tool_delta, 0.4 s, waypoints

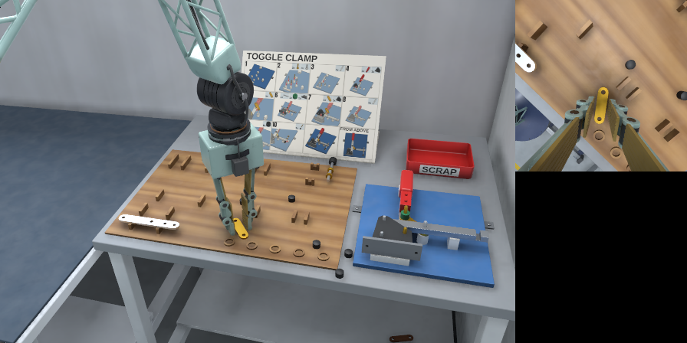R -88 719 869, 0 100 0, 92 0 38, 29. Base. Camera 744, -3 55 83, 100 6 0

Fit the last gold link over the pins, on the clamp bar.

R500500501500500500471
